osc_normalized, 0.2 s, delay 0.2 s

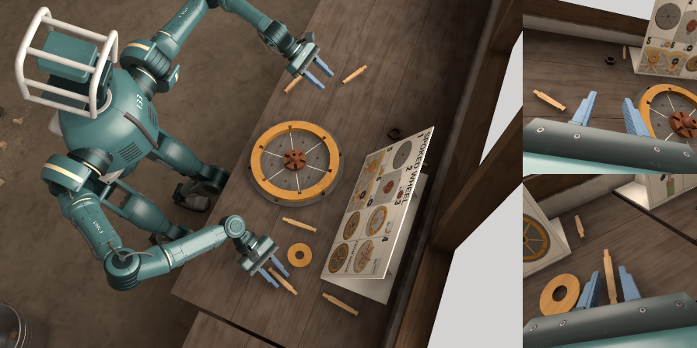R 649 -203 818, 76 -28 -59, -35 -94 0, 32. L 555 404 938, 81 -13 -58, -16 -99 0, 46. Base. Camera 856 -411 2081, -28 35 -90, 91 41 -12

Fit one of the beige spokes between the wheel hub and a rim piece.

[0.000, 0.000, 0.000, 0.003, -0.006, 0.000, 0.97, 0.000, 0.000, 0.000, 0.000, 0.000, 0.000, 0.17, 0.000, 0.000, 0.000]
